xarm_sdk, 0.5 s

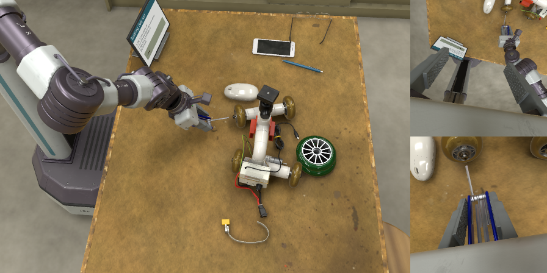R 553 -233 842, 51 14 -85, 26 -97 -1, 36. L 509 -71 1290, 0 0 -100, 0 -100 0, 104. Camera 628 -891 1896, -6 50 -86, 100 8 -2
right.set_servo_cartesian([553.1, -232.8, 841.7, -179.4, -32.1, 14.6])
right.set_gripper_position(297)
left.set_servo_cartesian([509.1, -70.7, 1290.3, -179.9, 0.1, -0.1])
left.set_gripper_position(850)

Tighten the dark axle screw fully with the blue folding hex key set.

right.set_servo_cartesian([555.4, -223.8, 847.9, -231.7, -22.0, 40.0])
right.set_gripper_position(0)
left.set_servo_cartesian([510.2, -70.1, 1290.2, -179.9, 0.1, 0.0])
